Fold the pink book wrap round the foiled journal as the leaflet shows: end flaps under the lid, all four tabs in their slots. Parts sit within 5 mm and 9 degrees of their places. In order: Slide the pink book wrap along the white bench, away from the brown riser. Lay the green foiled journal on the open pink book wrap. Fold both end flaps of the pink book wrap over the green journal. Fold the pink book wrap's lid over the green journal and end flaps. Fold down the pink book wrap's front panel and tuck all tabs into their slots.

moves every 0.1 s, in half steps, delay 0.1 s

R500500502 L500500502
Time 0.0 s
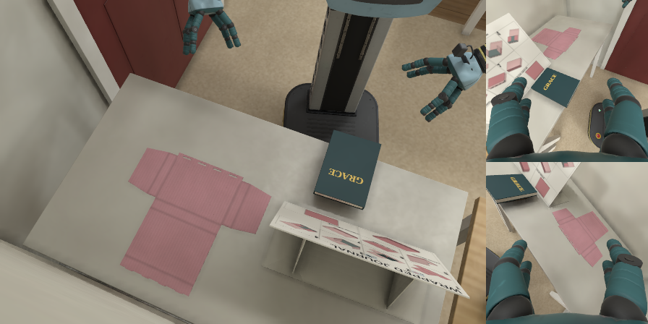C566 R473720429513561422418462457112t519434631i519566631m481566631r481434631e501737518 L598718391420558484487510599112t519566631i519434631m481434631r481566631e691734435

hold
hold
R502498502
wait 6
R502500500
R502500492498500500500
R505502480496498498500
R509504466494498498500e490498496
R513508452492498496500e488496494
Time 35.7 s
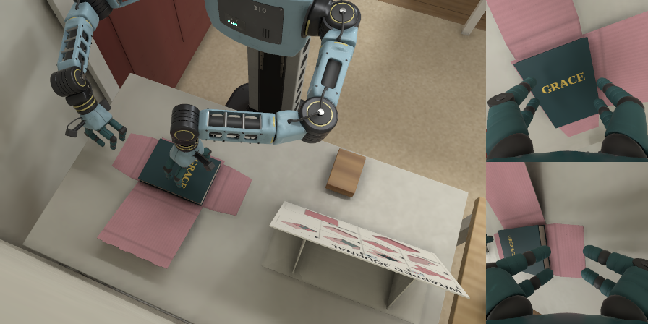C566 R399772386531587461422547543039t519473612i519527612m481528612r481473612e385732484 L455768365487599491430484430082t519548631i519450631m481449631r481550632e538723375

L569496464484560516500t500484483i500516484m500513486r500486485
L569498464484560516500t500488487i500515484m500515483r500485483
L569502464482560516500t500495494i500505493m500512487
L569504466482560516500t500498498i500504495m500505494r500495494
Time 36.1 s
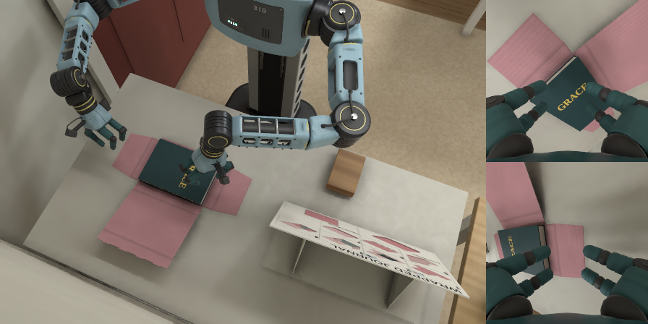C566 R399772386531587461422547543039t519473612i519527612m481528612r481473612e385732484 L468768358472595488411469467043t519528613i519470616m481468617r481531616e561725373

L569506466482560516500i500502499m500500501r500499500
L567506464482560516500t500495498i500509497m500505500r500494499
L567510464482558516500t500499500i500502500m500503499r500497499
L563516466486552514500t500496498i500506497m500508495r500493496
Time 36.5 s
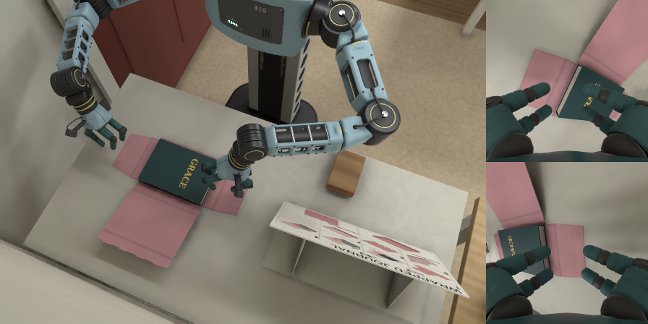C566 R399772386531587461422547543039t519473612i519527612m481528612r481473612e385732484 L478769352460591490409460500038t519526612i519473613m481472615r481527613e574727376

L557522470488542512500t500502500i500498499m500499498r500502499
L540518481492526506500
Lt500503501
Li500498500
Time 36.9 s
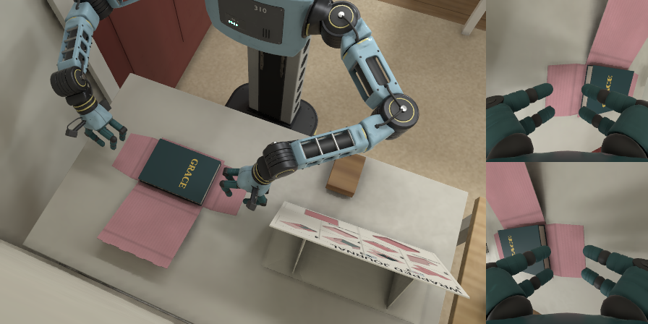C566 R399772386530587461422546543039t519473612i519527612m481528612r481473612e385732484 L488772347451587496416454528037t519527611i519474612m481474612r481526611e585728380

hold
hold
hold
hold
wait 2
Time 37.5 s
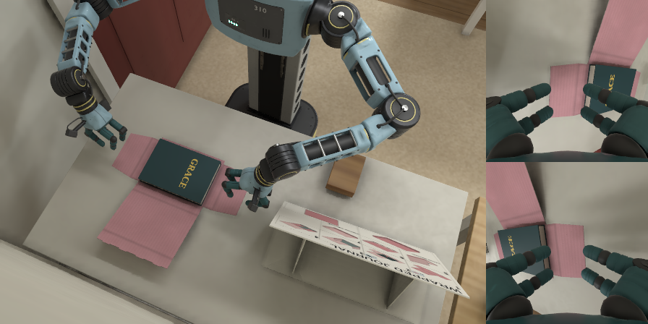C566 R399772386530587461422546543039t519473612i519527612m481528612r481473612e385732484 L488772346451587496416454528039t519527612i519473612m481473612r481527612e585728380

hold
R500518498 L498520504
R500540492500498500500 L496540504
R502558492 L494558504
R506562494 L494562504
R506554498 L496556504
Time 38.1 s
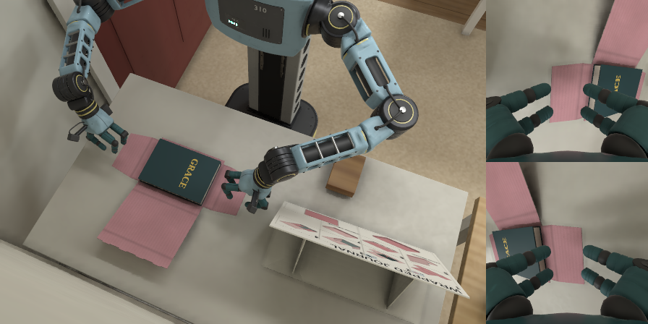C566 R399779385531587461422547542039t519473612i519527612m481528612r481473612e386735483 L487779347451587496416454528039t519527612i519472612m481473612r481527612e584731380

R506544502 L496542506
R510526500 L494526506
R514512498 L488512508
R518504494 L484502508
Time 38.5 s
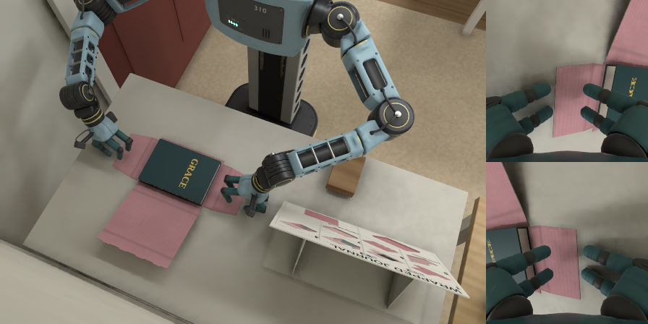C566 R400786384531587461422546542039t519473612i519527612m481527611r481473612e387737482 L486786347451587496416454529039t519527612i519472612m481473612r481527612e583733380

R518500494 L484498508
R514490496 L488490506m500498501
R510480498m500502502 L492478504500500502500
R512468496 L490466504
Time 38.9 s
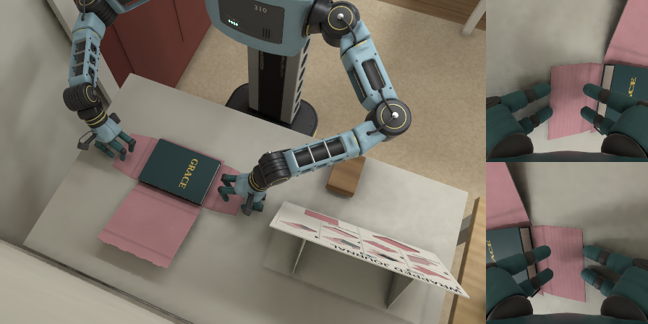C566 R402786384530587462422546542039t519473612i519527612m481529613r481473612e387737482 L484786348452587496416455529039t519527612i519472612m481471613r481527612e582733380

R514456496m500499499 L488454506
R520448493m500497498 L482450510m500502498
R528446489m500496497 L474448515m500503497
R538448485m500495496 L466450517
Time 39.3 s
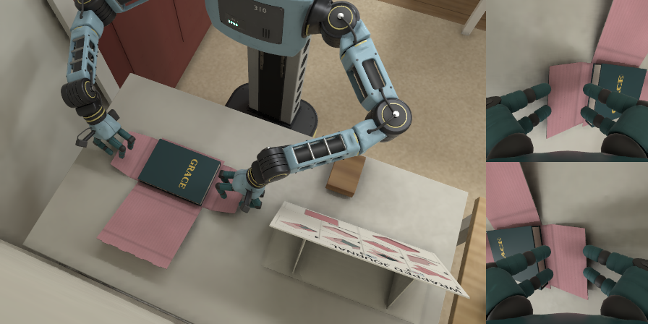C566 R403778383530587462422546542039t519473612i519527612m481531615r481473612e386735480 L483778349451587496416454529039t519527612i519472612m481470614r481527612e581731379

R542454483 L460454519m500503497
R542462485m500497497 L462462519
R534472489 L470472515
R508494500 L496492504
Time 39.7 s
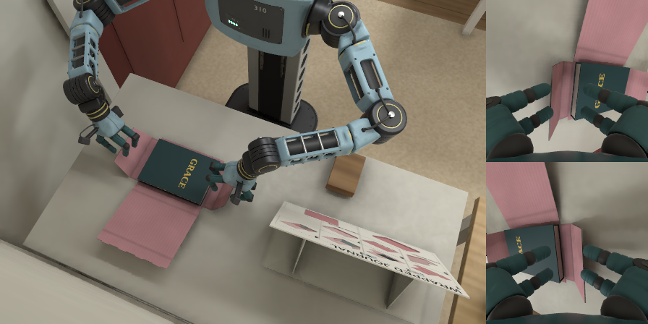C566 R409771380531587462422546542039t519473612i519527612m481526611r481473612e387733478 L477771351451587496416454529039t519527612i519472612m481474611r481527612e577730377

R480514511 L522514493
R462530519m500501501 L540530485m500499501
R459536521 L546538483
R455526521m500501502 L548526481
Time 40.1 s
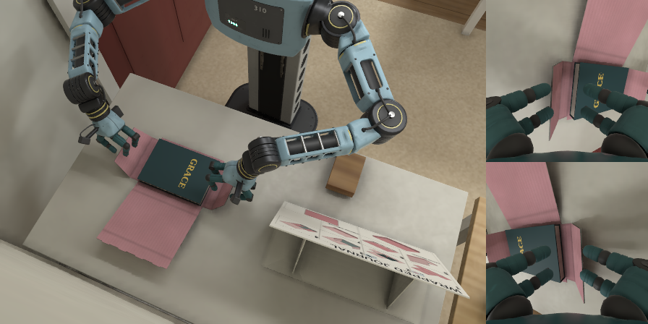C566 R407773382531587461422546542039t519473612i519527612m481526610r481473612e386734480 L480773350451587496416454528039t519527612i519472612m481473611r481527612e580730378

R455510521m500501501 L546510483
R466500517 L534500487
hold
hold
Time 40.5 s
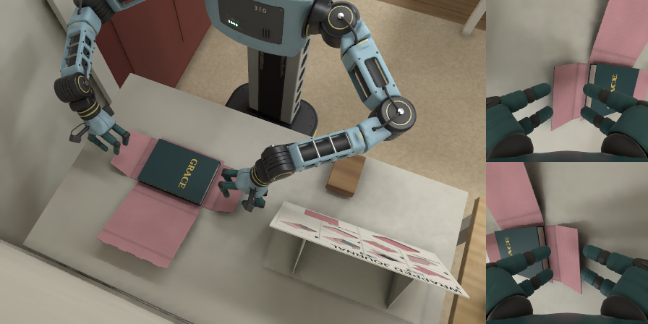C566 R400776384531587461422547542039t519473612i519527612m481527611r481473612e386734482 L486776348451587496416454528039t519527612i519472612m481473611r481527612e584730380

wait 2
L502498502
hold
R502498502
hold
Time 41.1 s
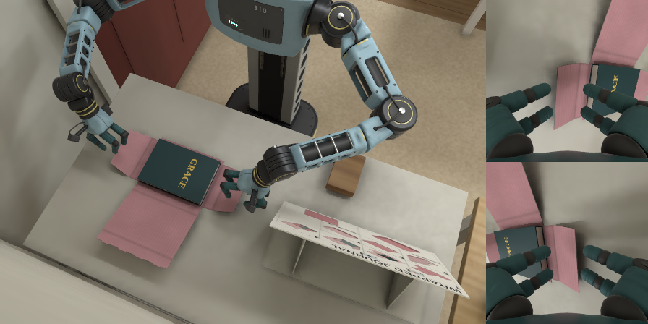C566 R399776385531587461422546542039t519473612i519527612m481527611r481473612e386734483 L487776347451587496416454528039t519527612i519472612m481473611r481527612e584730380

R502498502
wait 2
R504496490498498492500t500488511i500513514m500514514r500486514 L498496518506502506500t500512511i500487514m500486514r500514514
R507494474498496484500t500478518i500524519m500525519r500476519 L497494534510502514500t500522518i500476519m500475519r500525519
R507496460497498478500t500465516i500535516m500536516r500465516 L497496546514502518500t500535516i500465516m500464516r500536516
R505498454497500476500t500475509m500526508 L497500548517502520500t500525508m500474508r500526507
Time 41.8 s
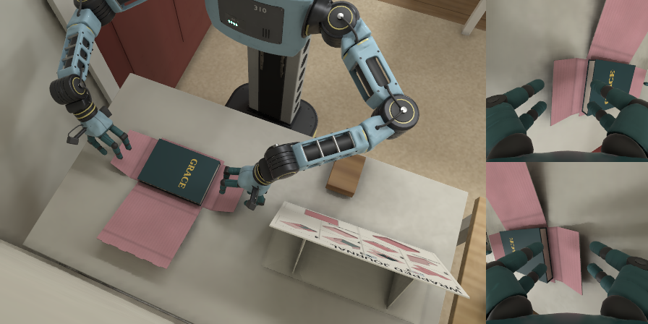C566 R400775381538584461425553540085t519449630i519550630m481550629r481450630e387735479 L486775352446584500419447527085t519551630i519450630m481450629r481551630e587731381

R503500456497504476500t500487502i500516501m500516501r500484501 L497500544517502520500i500484502m500484502r500515502
R505498462495504476500t500496500m500506500r500494500 L495498538517504520500t500504500i500494500r500506500
R513496472493504480500 L487496530512502518500t500502500m500498500r500502500
R526490481494502486500i500501500 L477492527506502514500
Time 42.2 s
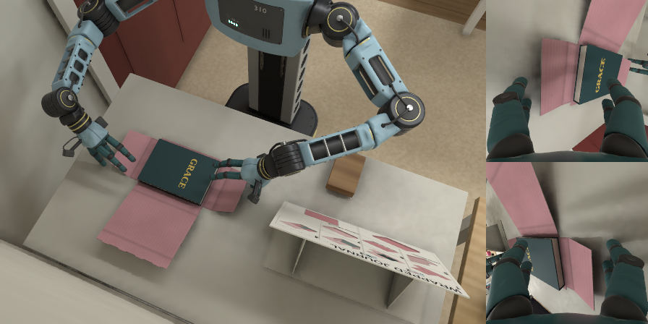C566 R401775374548578459434563541112t519435631i519565631m481566631r481434631e389737472 L485775358437578508425437523112t519565631i519434631m481434631r481566631e590732383

R532472487492500490500 L469472525496502510500e492494494
R534450489492500490500 L465450527486502506500
R538434487492500490500m500499500 L459436533478502501500
R544432485494498492500 L451436537472502497500m500502501
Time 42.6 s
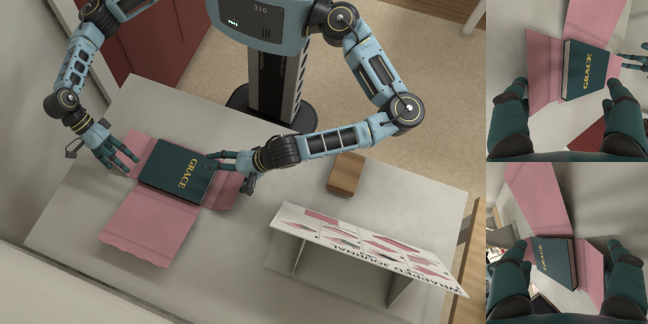C566 R407769371553572456438569538112t519434631i519566631m481567631r481434631e390737471 L480769362433574506429434526112t519566631i519434631m481432630r481566631e590731383

R554440481496496494500 L441446542468500489500
R559452478 L431460544465498481500m500503501
R567468474502496502500m500498501 L425478546463498477500
R571484472504494506500 L423494548463496475500
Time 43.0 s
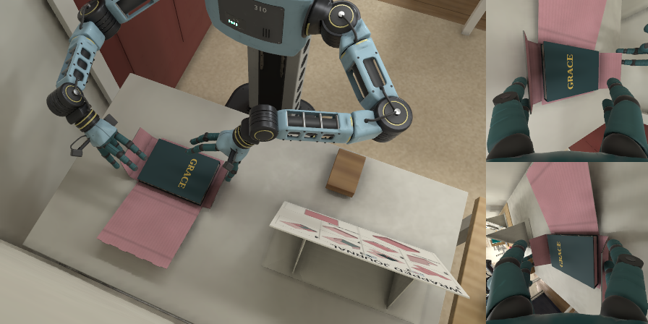C566 R417759367556570456439571536112t519434631i519566631m481568630r481434631e391734466 L467761370441580489423449539112t519566631i519434631m481433631r481566631e575728376

R573500472508492514500m500497501 L425510548461496475500m500503501
R573512472511492520500m500497501 L429522544461494475500
R567526474515494526500m500497501 L437532538461490475500m500503501
R561536476519496532500 L447540531461488477500
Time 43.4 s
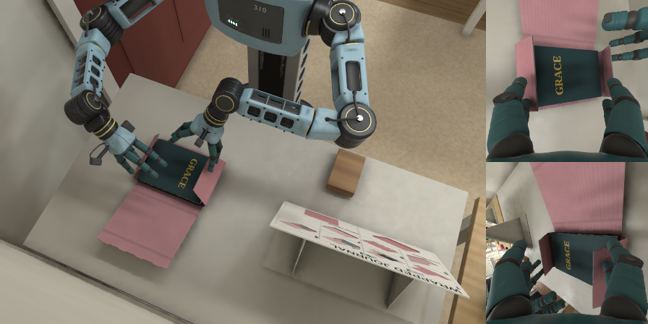C566 R428760362551577462432564537112t519434631i519566631m481566631r481434631e395733460 L456763376453584472416469545112t519566631i519434631m481434631r481566631e558726373

R553544479521498535500 L459546527463488479500
R546548481521498539500 L469548521465490481500
R536548485521500539500 L478548515470490485500
R524540489519502536500m500501500 L486546510474490487500
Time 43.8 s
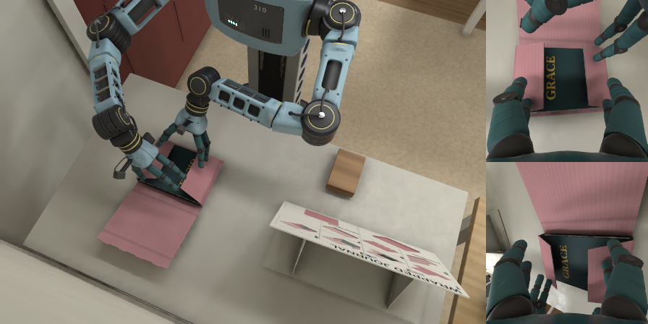C566 R437769358532592476419539543112t519434631i519566631m481565631r481434631e405728446 L448772380468580449410492543112t519566631i519434631m481436632r481566631e536726376

R496512492506508514500 L492538506482492490500m500499500
R468482495492512488500 L498528502490494492500
R440466494479516471500 L500516502
R420464490475516465500m500501500
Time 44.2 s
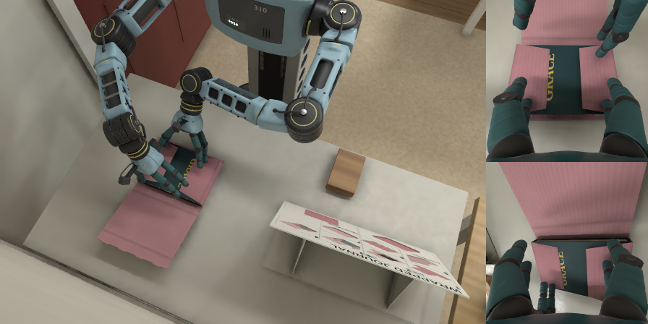C566 R433769357530591473421540547112t519434631i519566631m481565631r481434631e404728447 L447776380474576441408500540112t519566631i519434631m481435632r481567631e530728379

R408476482471516465500 Lm500499500
R401486477469518467500
R405500468467518469500
R411508460467518471500
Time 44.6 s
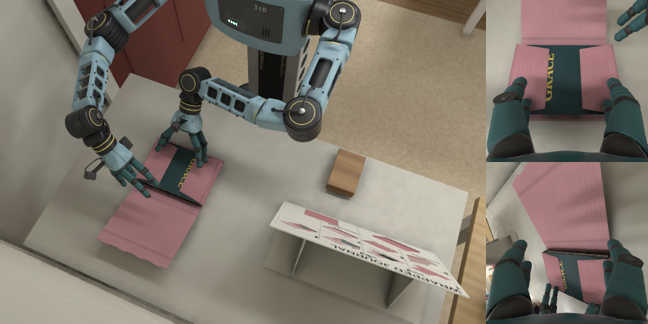C566 R417765352545577454437563545112t519434631i519566631m481566631r481434631e399732453 L447776380474576441408500540112t519566631i519434631m481434631r481567631e530728379

R423516452465520475500 Lr500498501
R435520450465524475500
R447520451467528477500 Lm500500499
R457518455469530477500
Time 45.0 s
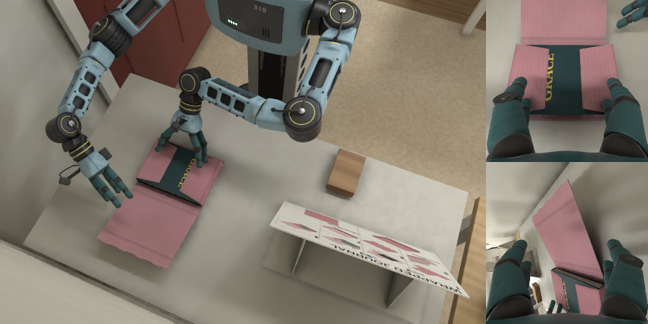C566 R404768343549558435454581538112t519434631i519566631m481566631r481434631e402737452 L447776380474576441408500540112t519566631i519434631m481434631r481567631e529728379

R467512463467528479500
R477508475466524483500 Lr500497501
R488504486474516489500
R496502494
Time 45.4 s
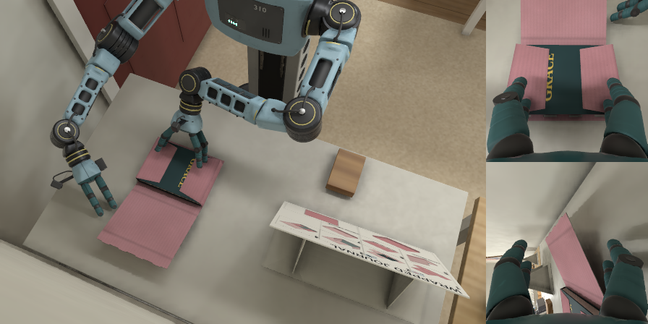C566 R399769338544541420468590528112t519434631i519566631m481566631r481434631e404741452 L447776380474576441408500540112t519566631i519434631m481434630r481567631e530728379

Lm500501501r500496502
R504498500498502500500
hold
hold
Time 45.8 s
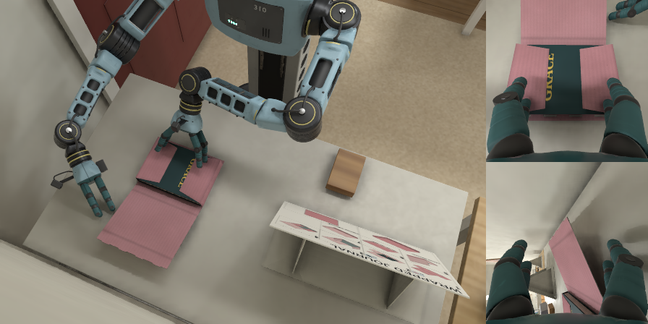C566 R399769337543537418470592526112t519434631i519566631m481566631r481434631e404744453 L447776380474576441408500540112t519566631i519434631m481433631r481567631e530728379

Lr500495502
R506500500
R518502492
R534504481 L506508498m500502501
R543502475 L508508498
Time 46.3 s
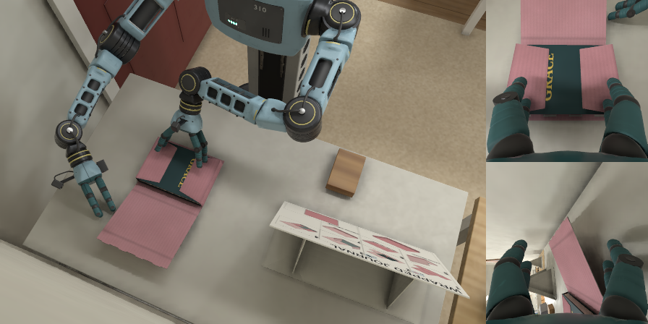C566 R400770336543537417470592525112t519434631i519566631m481566631r481434631e405744453 L447776380474576441408500540112t519566631i519434631m481433631r481567631e530728379

R545494477
R536468485500494500500 L508508498500500500500r500494502
R522442495500488500500 L508508500498500502500
R516424510502480498500 L508508500494500502500
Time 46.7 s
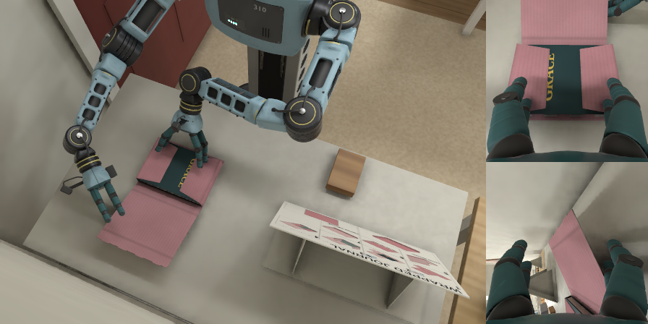C566 R407767333544537418469592525112t519434631i519566631m481567631r481434631e406742450 L448776380474576441408500540112t519566631i519434631m481434631r481567631e530728379

R519416524504476496500m500498500 L506508502492500504500r500495501
R525414541506474494500 L506508502488500504500r500495501
R530418557506474492500 L506508504486500506500
R538426575506476492500m500497501 L508508504484500506500e492494502
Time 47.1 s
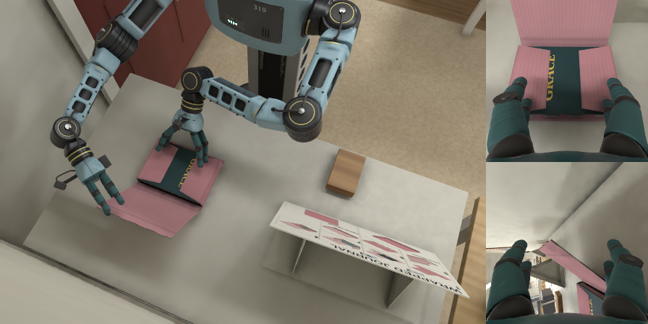C566 R410753337556538426468592523112t519434631i519566631m481567630r481434631e402737452 L448776381472572436408500540112t519566631i519434631m481435631r481566631e529728379

R544440589508476494500 L508508504482500508500m500500501e490488502
R552458595512474500500 L508508504482500508500m500501500e488482502
R558478594518472504500 L508508504484500508500m500501500r500495502e490486502
R560500584524470511500 L508508504486500506500m500500499e486484504
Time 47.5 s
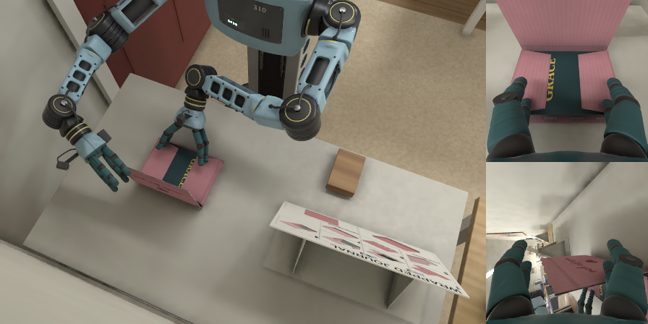C566 R417743352566540436467591523112t519434631i519566631m481566631r481434631e395738462 L448776381469563428408500540112t519566631i519434631m481434631r481565631e527725379

R560516574526470517500 L506508504486500506500e484488506
R554526559525472523500 L506508504488500506500r500496502e482488508
R547534547523474525500 L506508502490500504500e486490506
R541536537521476527500m500501500 L506508502m500500501e488494506
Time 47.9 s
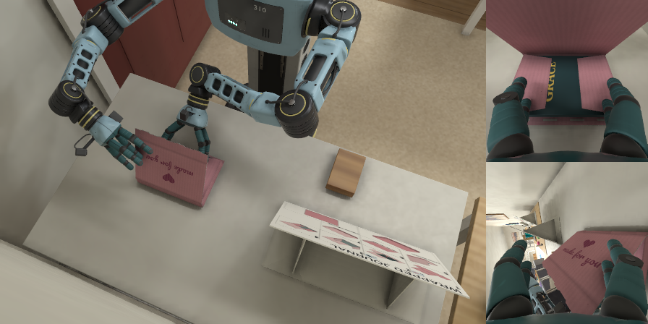C566 R427747365570555454453583529112t519434631i519566631m481564632r481434631e393735464 L448776382466555423408500540112t519566631i519434631m481434631r481565631e525722380

R537536527519480530500 L506506500498498500500e492496504
R528532515517484530500m500502500 L506494502498498500500e490482504
R524526507515486528500m500503499 L508480508r500497501e490464502
R522520503513488526500m500504499e513490478 L521474531502500500500e486448506
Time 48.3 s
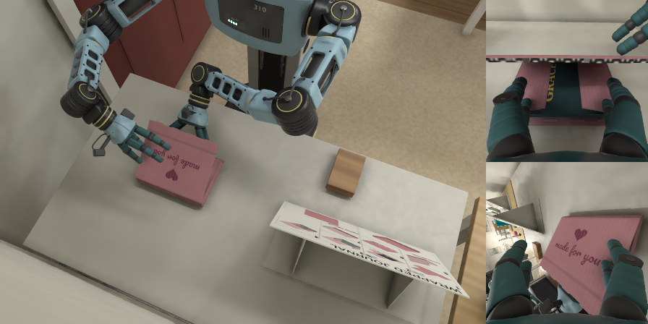C566 R433753369563571469436570531112t519434631i519566631m481563632r481434631e394733460 L449775382466552422408500540112t519566631i519434631m481434632r481564632e523718381

R520518505513492526500e513478472 L536476559506500498500e480440515
R520520505513496528500m500504498 L544482585514500494500r500502500e475432521
R518526508513498528500 L546484593520500489500r500503499e475442523
R518532510511500526500m500503498 L538484581526498487500e488464512
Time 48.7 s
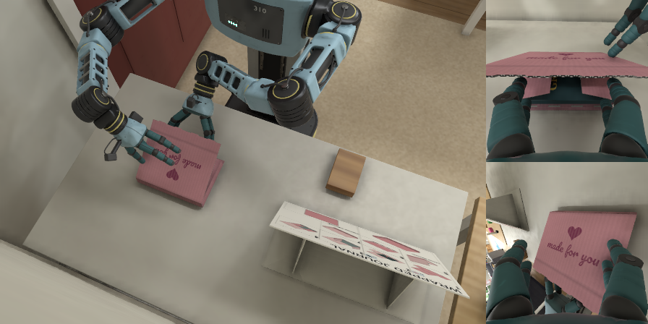C566 R436757370552582478424557533112t519434631i519566631m481565632r481434631e396730456 L454771393466556425409499540112t519566631i519434631m481434632r481564632e519708384

R518538512511500526500m500503499 L528482559526498487500
R518546514511500526500m500503499 L515482528518498492500
R518548514511500526500 L502484500
R516546512511500526500 L491492476500500500500
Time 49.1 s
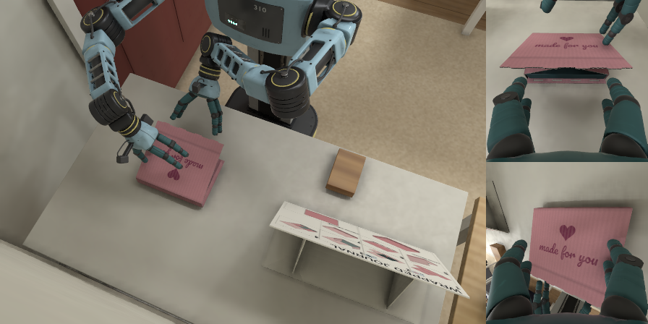C566 R438765372538591484416542536112t519434631i519566631m481567631r481434631e398729454 L459769402471567432408500540112t519566631i519434631m481434632r481566631e520705384

R514542508509500524500 L485500462496500502500
R512532504509500522500m500500499 L481510450494500502500
R510520502509500522500m500499500 L479516445494500502500
R510512502505502522500 L481526450
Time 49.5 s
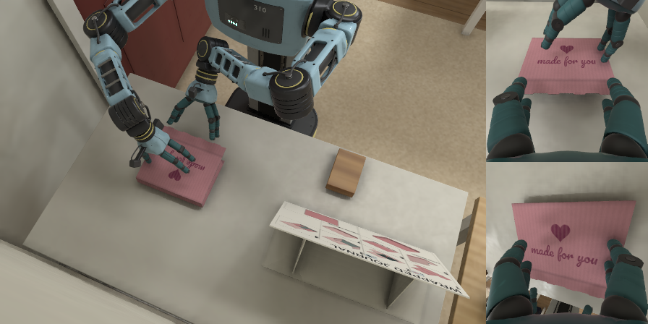C566 R440772373525596489411527538112t519434631i519566631m481568630r481434631e401728450 L455769395470566431408500539112t519566631i519434631m481434632r481566631e522705383

R508506498501502524500 L487530464
R504498484497502526500m500498501 L493530480
R497490464495500526500 L498524492
R490490432493502528500
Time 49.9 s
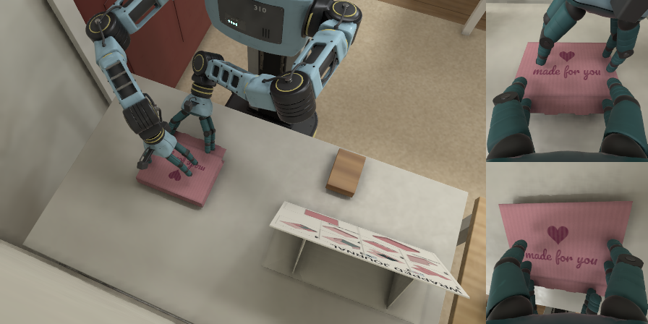C566 R440773372510599490409513539112t519434631i519566631m481567630r481434631e404726446 L453774389470565430408500539112t519566631i519434631m481434632r481566631e522707382

R483494402491502528500 L500506500
R477504385487502524500
R475514383484502518500 L502502500
R478532411486502512500 Lm500501500
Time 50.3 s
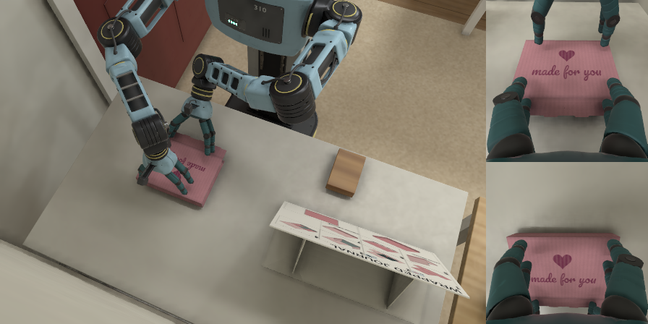C566 R437772357497599486408502539112t519434631i519566631m481566631r481434631e415722437 L453775388470565430408500539112t519566631i519434631m481434631r481566631e522708382

R487546444488500508500 Lm500501499
R498544482
R506532508
R509518520
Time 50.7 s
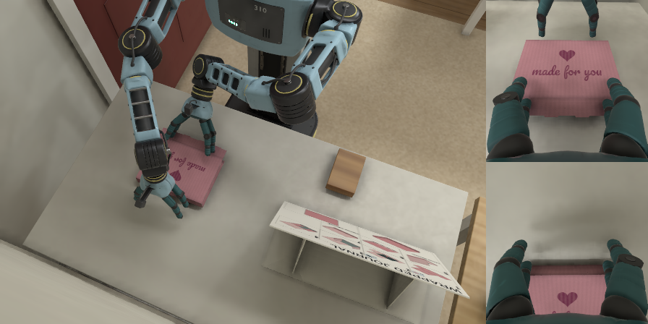C566 R434779345491598480408500539112t519434631i519566631m481566631r481434631e426724432 L453775388470565430408500540112t519566631i519434631m481434631r481566631e522708382

R509508520 L500500502498500500500
R504502512
hold
Lm500500501
